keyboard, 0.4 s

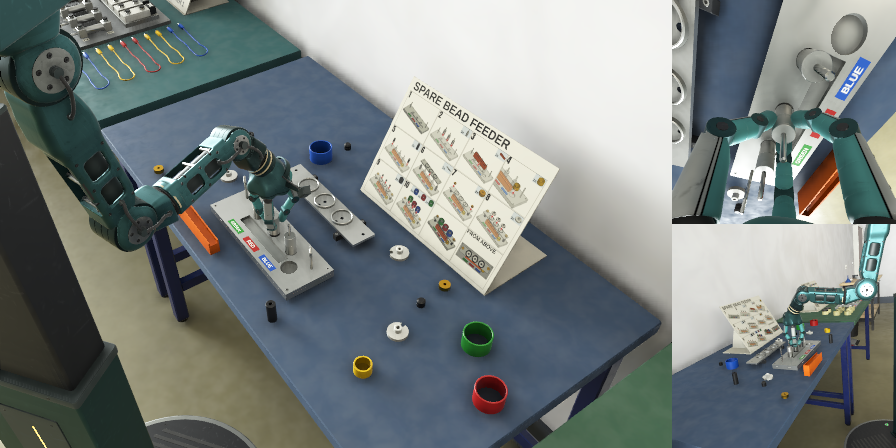R -152 1014 1094, 0 100 0, -89 0 -45, 19, tips 0 -18 152, 15 9 152, -16 9 153. Base. Camera 1078, -1 69 73, 100 1 0

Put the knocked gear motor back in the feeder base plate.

> f6 x15
